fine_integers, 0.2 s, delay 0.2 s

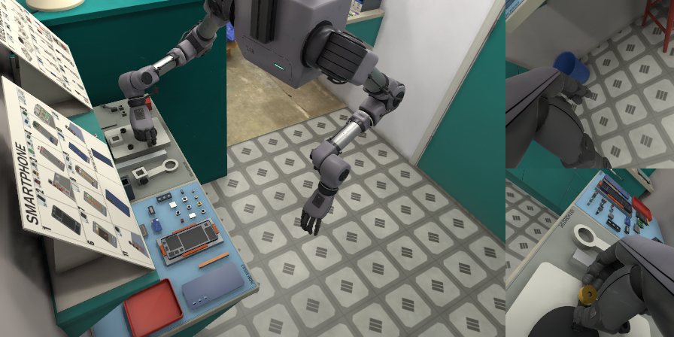R 337 -339 895, 0 -2 -100, 34 94 -2, 30, tips 15 24 124, 23 70 125, 5 69 125, -11 40 66, -27 37 59. L 82 304 825, -33 10 -94, -94 8 34, 96, tips 15 12 123, 26 -105 124, 5 -106 125, -16 -106 122, -40 -102 103. Base. Camera 794 649 1857, -50 -47 -73, -72 69 5
33704,-33902,89533,5417,30875,-289,3047,1465,2412,12415,2254,6992,12512,500,6926,12506,-1128,3971,6565,-2702,3748,5909,8221,30408,82545,19707,-21639,-4508,9600,1502,1199,12308,2592,-10544,12443,500,-10621,12530,-1612,-10635,12168,-3973,-10203,10318,0,0,0

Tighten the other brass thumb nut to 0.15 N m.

33899,-33794,89697,-6482,30730,-29,2169,1465,2812,12415,2254,6591,12512,500,6426,12506,-1151,3981,6515,-2736,3764,5879,8219,30497,82562,19710,-21635,-4517,9600,1501,1198,12309,2592,-10544,12443,500,-10621,12530,-1612,-10635,12168,-3973,-10203,10318,-6,-2,0
